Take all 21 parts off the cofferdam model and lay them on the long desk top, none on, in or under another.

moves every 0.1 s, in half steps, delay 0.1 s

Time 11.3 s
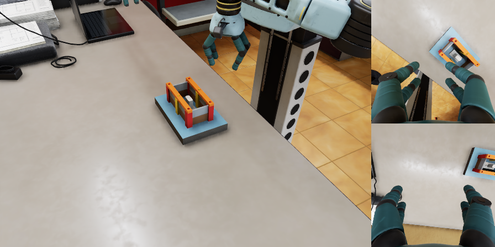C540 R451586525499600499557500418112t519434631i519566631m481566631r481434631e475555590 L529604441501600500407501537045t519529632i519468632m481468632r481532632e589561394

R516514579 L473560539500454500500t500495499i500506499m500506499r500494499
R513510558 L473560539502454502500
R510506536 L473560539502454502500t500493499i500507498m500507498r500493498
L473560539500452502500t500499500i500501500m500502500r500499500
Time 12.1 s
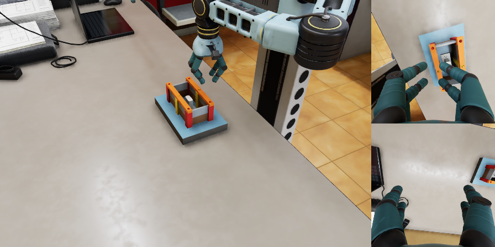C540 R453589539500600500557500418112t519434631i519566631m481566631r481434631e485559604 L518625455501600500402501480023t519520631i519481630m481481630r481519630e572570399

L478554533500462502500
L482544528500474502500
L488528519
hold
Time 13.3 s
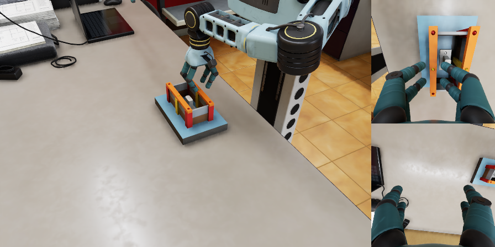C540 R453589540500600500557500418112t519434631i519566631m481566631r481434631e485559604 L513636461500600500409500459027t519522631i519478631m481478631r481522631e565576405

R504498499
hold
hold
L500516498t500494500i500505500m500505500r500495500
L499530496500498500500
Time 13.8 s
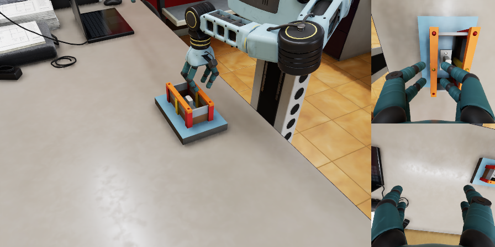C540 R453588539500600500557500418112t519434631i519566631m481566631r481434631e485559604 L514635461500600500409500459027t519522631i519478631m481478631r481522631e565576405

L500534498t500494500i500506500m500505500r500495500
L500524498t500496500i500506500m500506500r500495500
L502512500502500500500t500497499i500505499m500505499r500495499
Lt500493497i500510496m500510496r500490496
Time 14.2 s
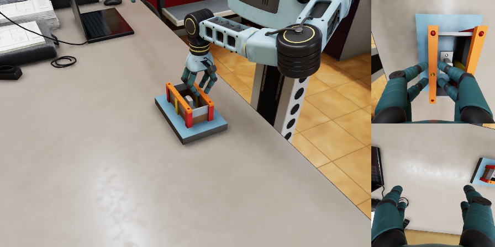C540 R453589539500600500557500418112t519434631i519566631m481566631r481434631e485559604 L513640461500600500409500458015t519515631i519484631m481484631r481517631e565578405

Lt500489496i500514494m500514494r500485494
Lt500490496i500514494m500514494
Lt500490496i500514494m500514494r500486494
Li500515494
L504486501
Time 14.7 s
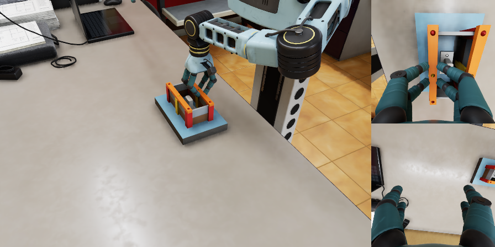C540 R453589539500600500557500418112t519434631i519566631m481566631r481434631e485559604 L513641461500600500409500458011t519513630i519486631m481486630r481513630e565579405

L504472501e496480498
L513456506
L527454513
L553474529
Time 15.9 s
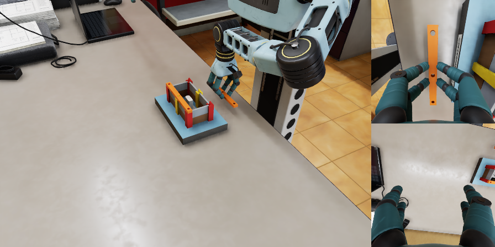C540 R453588539500600500557500418112t519434631i519566631m481566631r481434631e485559604 L535655473500600500409501458011t519513630i519486631m481486630r481513630e568586406

L506546501
L502526500
L502510500
hold
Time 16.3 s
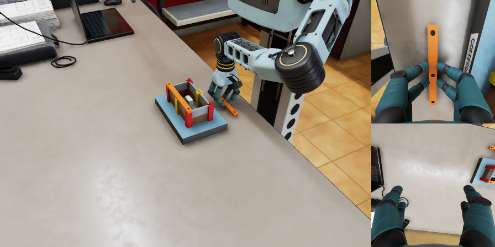C540 R453588539500600500557500418112t519434631i519566631m481566631r481434631e485559604 L536663474500600500409501458011t519513630i519486631m481486630r481513630e569590407

hold
L502500498t500493497i500512495m500511495r500490496
Lt500498499i500504499m500504499r500497499
Lt500501500i500499500m500499500r500501500
L502494500t500503500i500497500m500497500r500503500
L502480500t500505500i500495500m500495500r500505500
L502462500t500507500i500493500m500493500r500507500
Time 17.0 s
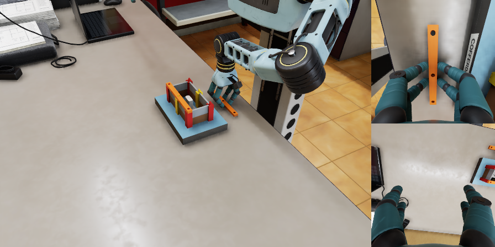C540 R453589539500600500557500418112t519434631i519566631m481566631r481434631e485559604 L536662474500600500409500458015t519516631i519484631m481484631r481516631e569590407

L502438500i500495500r500505500e491466491
L500416498m500497500e489456489
L491398495m500499500
L479392487
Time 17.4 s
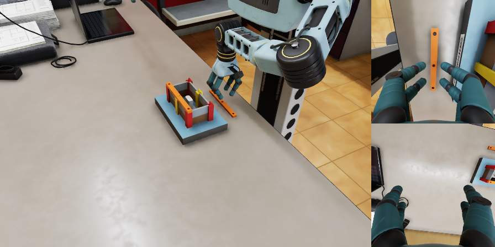C540 R453588539500600500557500418112t519434631i519566631m481566631r481434631e485559604 L535651474500600501409500458027t519522631i519478631m481478631r481521631e568586405

L457402474
L434420463
L413450453
L402474447
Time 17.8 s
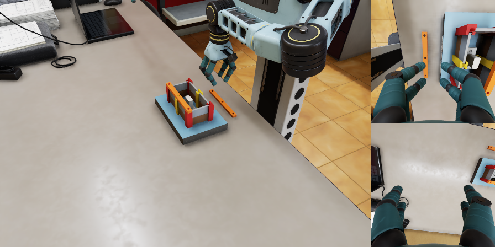C540 R453588540500600500557500418112t519434631i519566631m481566631r481434631e485559604 L527635469500600501409500458027t519522631i519478631m481478631r481521631e567577404

L396494444
L396504444
L404510449
L417512455
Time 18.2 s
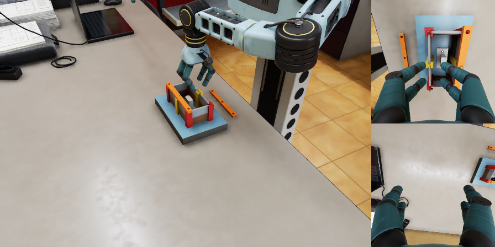C540 R453588539500600500557500418112t519434631i519566631m481566631r481434631e485559604 L508633459501600501409502458027t519522631i519478631m481478631r481521631e563575405

L436512464
L455510472
L474506483
hold
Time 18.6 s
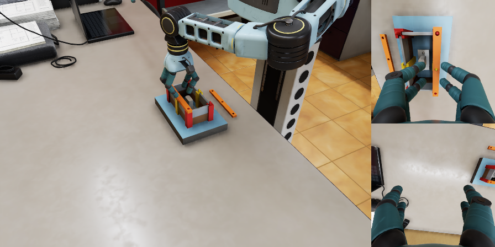C540 R453589539500600500557500418112t519434631i519566631m481566631r481434631e485559604 L497635453501600501409501458027t519522631i519478631m481478631r481521631e559575409

hold
hold
L504500501
L504502501t500496500i500505500m500504500r500496500
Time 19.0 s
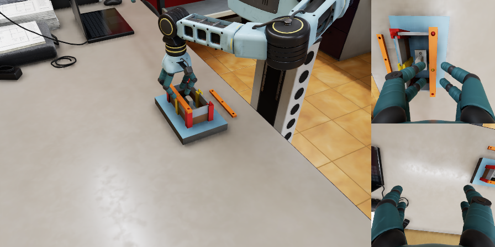C540 R453588539500600500557500418112t519434631i519566631m481566631r481434631e485559604 L496636453500600501409501458027t519522631i519478631m481478631r481521631e559575409

L504516501
L504528499t500496500m500504500
L504530499498500500500t500496500i500505500m500504500r500496500
L504520501t500496500i500504500m500504500
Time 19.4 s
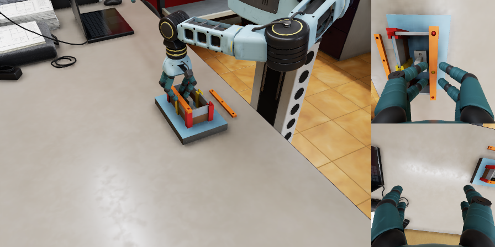C540 R453588539500600500557500418112t519434631i519566631m481566631r481434631e485559604 L496639453500600500409501458019t519518631i519483631m481482631r481518631e559576409

L504510501t500496500m500504500r500496500
L502504500500500502500t500499499i500503499m500503499r500497499
Lt500495498i500509496m500509497r500492497
Lt500492496i500515493m500514494r500486494
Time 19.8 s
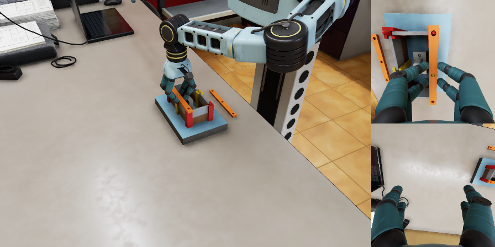C540 R453588540500600500557500418112t519434631i519566631m481566631r481434631e485559604 L496641453500600500409500458013t519515630i519485631m481485631r481515630e559577409

Lt500491497i500515494m500514494
L504498499
L504486499
L502470498
L491456491
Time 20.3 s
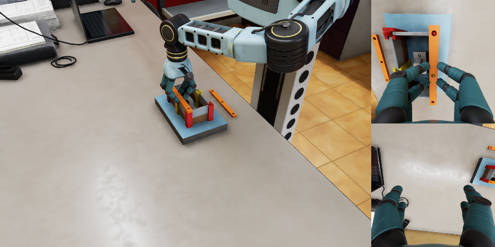C540 R453589539500600500557500418112t519434631i519566631m481566631r481434631e485559604 L497640453500600500409500458011t519514630i519487630m481487630r481514630e559577409

L478454481
L456476462
L435506443
L426538434
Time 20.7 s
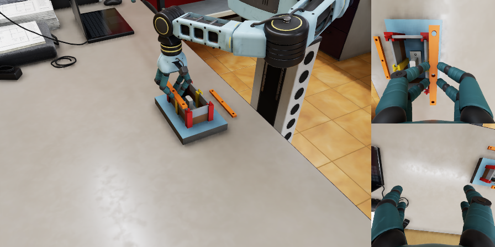C540 R454588540500600500557500418112t519434631i519566631m481566631r481434631e485559604 L491634449500600500409500458011t519514630i519487630m481487630r481514630e558574410

L428564434
L442586446
L457600460
L473600474
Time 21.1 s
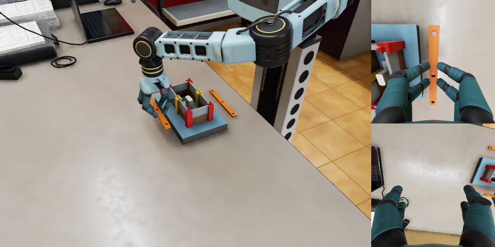C540 R453589539500600500557500418112t519434631i519566631m481566631r481434631e485559604 L479646438501600501409501458011t519514630i519487630m481487630r481514630e552578416

L486590486
L497570494
L502550498
L502528498
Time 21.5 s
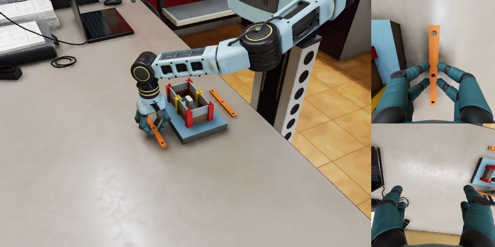C540 R453588539500600500557500418112t519434631i519566631m481566631r481434631e485559604 L476660436501600500409501458011t519514630i519487630m481487630r481514630e549584423

hold
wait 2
L504500501t500494498i500510496m500509496r500490496
Lt500498499i500503499m500503499r500497499
Lt500501500i500499500m500499500r500501500
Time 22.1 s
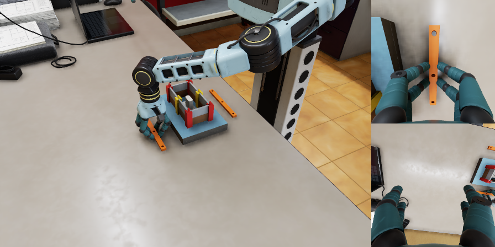C540 R453588539500600500557500418112t519434631i519566631m481566631r481434631e485559604 L476663435500600500409500458011t519514630i519487630m481487630r481514630e549586424

L502496500t500503500i500497500m500497500r500503500
L502482500t500504500i500495500m500495500r500504500
L502462500
L504434499i500496500m500496500
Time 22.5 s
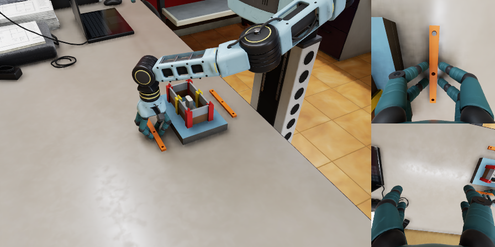C540 R453589539500600500557500418112t519434631i519566631m481566631r481434631e485559604 L476661436500600500409500458018t519518630i519484630m481483630r481518630e549586424

L506412501t500502501i500496501r500502501
L514396504m500497501r500502501
L527390510t500502501r500502501
L550400519t500501500
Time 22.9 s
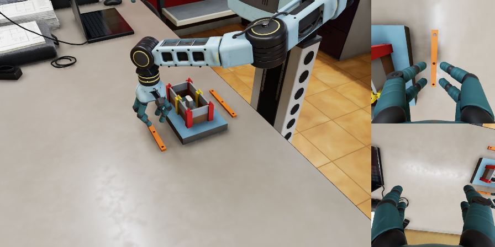C540 R453589539500600500557500418112t519434631i519566631m481566631r481434631e485559604 L477646436499600499409499458025t519520631i519480631m481480631r481520631e551580419

L573418528i500499500r500501500
L596448537r500501500
L610472542
L617492545
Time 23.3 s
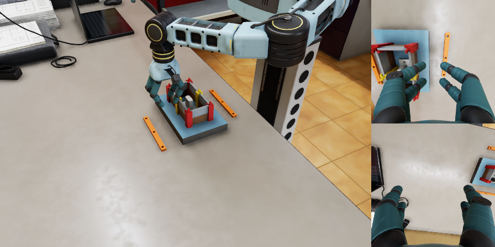C540 R453588539500600500557500418112t519434631i519566631m481566631r481434631e485559604 L490633441498600499409498458026t519521631i519479631m481479631r481521631e558574409

L615504543
L606510540
L592512536
L575512530e528502485
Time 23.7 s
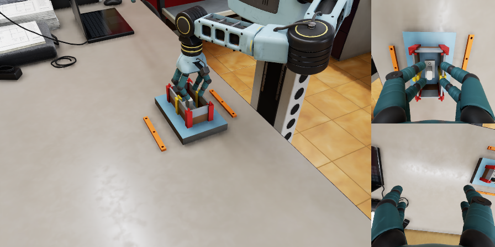C540 R453588539500600500557500418112t519434631i519566631m481566631r481434631e485559604 L508634448498600499409498458026t519521631i519478631m481479631r481521631e568574402

L556512521
L533508512
hold
hold
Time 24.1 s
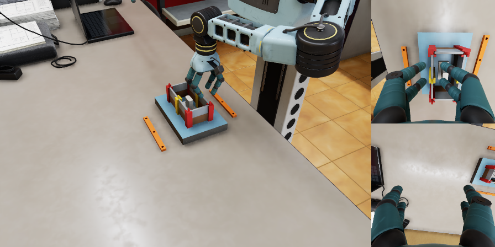C540 R453588539500600500557500418112t519434631i519566631m481566631r481434631e485559604 L517635452499600499409499458026t519521631i519478631m481479631r481521631e573575400

L504500499
hold
L504502499t500495500i500505500m500505500r500495500
L502524500
L502546500t500495500i500505500m500505500r500495500
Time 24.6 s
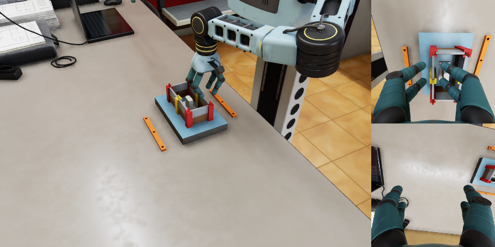C540 R453588539500600500557500418112t519434631i519566631m481566631r481434631e485559604 L517636452500600500409500458025t519520631i519479631m481479631r481521631e573575400

L502550500t500495500i500505500m500505500r500495500
L504538501t500495500i500505500m500505500r500495500
L504520501t500495500i500505500m500505500r500495500
Lt500495500i500505500m500505500r500495500
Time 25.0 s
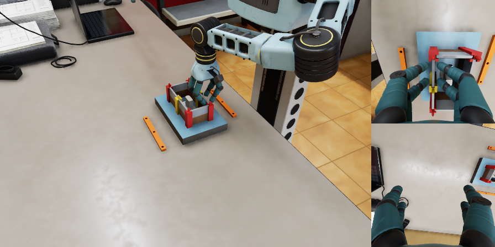C540 R453589539500600500557500418112t519434631i519566631m481566631r481434631e485559604 L517643452500600500409500458012t519514631i519485631m481486631r481514631e573578401

Lt500495500i500505500m500505500r500495500
Lt500495500i500505500m500505500r500495500
Lt500500499i500501500m500503500r500495500
Lt500496498i500506497m500506497r500494497
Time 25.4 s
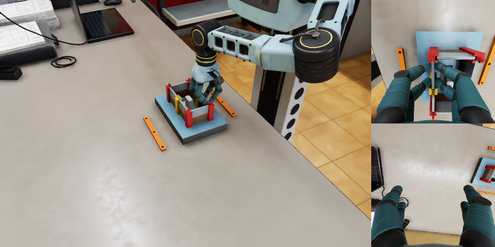C540 R453588539500600500557500418112t519434631i519566631m481566631r481434631e485559604 L517644452500600500409500458003t519509632i519490632m481490632r481510632e573579401

Lt500492496i500512494m500512494r500489494
L502498500t500489495i500517491m500517491r500484491
L502486500i500516492m500516492
L502468500
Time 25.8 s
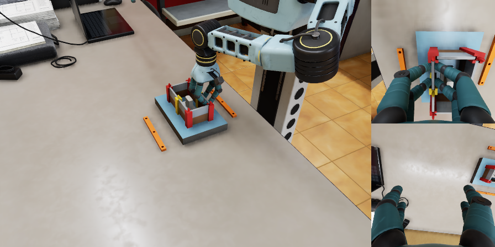C540 R453589539500600500557500418112t519434631i519566631m481566631r481434631e485559604 L517644452500600500409500458001t519508630i519491631m481492631r481508631e573579401

L502438498i500515493
L502412498
L502404496
L504414488500502502500
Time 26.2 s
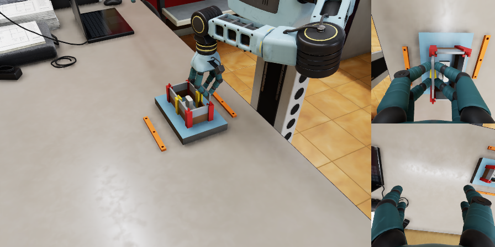C540 R453588539500600500557500418112t519434631i519566631m481566631r481434631e485559604 L517633452499600500409499458001t519508630i519491631m481492631r481508631e573575400

L503446464499508510500
L502484438496514518500
L502520418494520528500
L504544408494524531500
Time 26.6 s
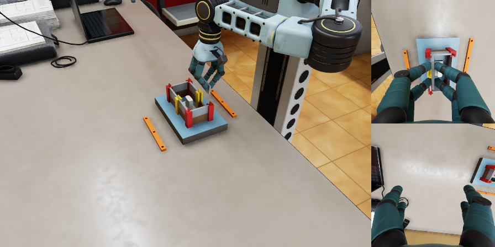C540 R453589540500600500557500418112t519434631i519566631m481566631r481434631e485559604 L517625445492600499407492463001t519508630i519491631m481492631r481508631e578570397

L506556404491526535500
L506560404491526537500
L506564406491524537500
L505570410491524537500
